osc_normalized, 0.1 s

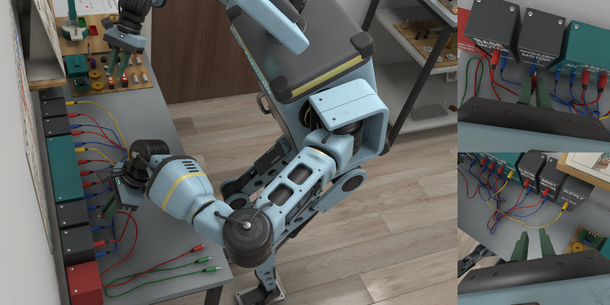R 482 -275 182, 38 34 -86, 67 -74 0, 23. L 585 149 86, 50 2 -87, 1 -100 -2, 11. Base. Camera 668 898 1110, -32 -62 -72, -94 33 13

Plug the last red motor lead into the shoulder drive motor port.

[0.000, 0.000, 0.000, 0.000, 0.000, 0.000, 0.59, 0.027, 0.011, 0.002, 0.000, -0.007, 0.000, 0.99, 0.000, 0.000, 0.000]
